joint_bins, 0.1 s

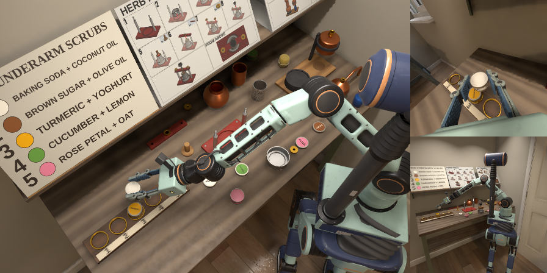R joints -77 48 46 88 -114 25 -88, -189 757 137, -20 82 -53, 97 23 0, 46. Torso joints 255. Base. Camera -572 421 1174, 51 14 -85, 26 -97 0

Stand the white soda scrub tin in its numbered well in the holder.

117 136 124 113 137 126 116 74 128 128 128 128
